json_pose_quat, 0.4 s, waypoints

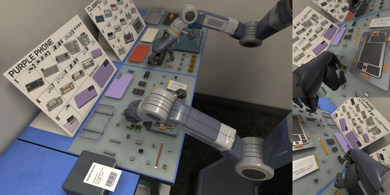R 531 -227 68, 0 0 -100, 84 55 0, 26, tips 16 18 106, 17 75 107, 6 44 75, -10 40 66, -21 39 60. L 513 105 44, 0 0 -100, -77 63 0, 4, tips 17 -33 106, 18 -61 108, 6 -44 74, -10 -40 66, -22 -40 59. Base. Camera 346 537 636, 23 -67 -71, -95 -30 -3
{"right": {"position": [0.531, -0.227, 0.068], "rotation": [0.002, -0.476, -0.879, 0.001], "gripper": 0.026, "thumb": [0.016, 0.018, 0.106], "index": [0.017, 0.075, 0.107], "middle": [0.006, 0.044, 0.075], "ring": [-0.010, 0.040, 0.066], "little": [-0.021, 0.039, 0.060]}, "left": {"position": [0.513, 0.105, 0.044], "rotation": [0.001, 0.428, -0.904, 0.001], "gripper": 0.004, "thumb": [0.017, -0.033, 0.106], "index": [0.018, -0.061, 0.108], "middle": [0.006, -0.044, 0.074], "ring": [-0.010, -0.040, 0.066], "little": [-0.022, -0.040, 0.059]}, "base": [0.000, 0.000, 0.000]}

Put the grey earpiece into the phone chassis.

{"right": {"thumb": [0.016, 0.018, 0.107], "index": [0.017, 0.076, 0.107], "ring": [-0.011, 0.040, 0.066], "little": [-0.021, 0.039, 0.059]}, "left": {"position": [0.532, 0.120, 0.039], "rotation": [0.002, 0.298, -0.955, -0.001], "gripper": 0.011, "thumb": [0.017, -0.027, 0.106], "index": [0.018, -0.066, 0.108], "ring": [-0.010, -0.040, 0.065], "little": [-0.021, -0.039, 0.060]}}
